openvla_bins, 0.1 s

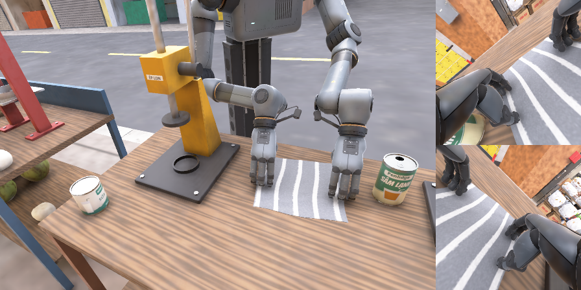R 147 87 722, 10 83 55, -28 55 -79, 52, tips 17 12 123, 27 81 125, 6 81 124, -16 81 121. L 318 109 660, 9 83 56, 36 -55 75, 51, tips 17 -13 123, 27 -81 125, 6 -80 124, -16 -81 121. Camera 502, -10 -83 -55

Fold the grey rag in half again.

128 129 129 128 128 128 140 128 128 128 128 128 128 128 128 128 128 128 128 128 129 129 128 128 128 138 128 128 128 128 128 128 128 128 128 128 128 128
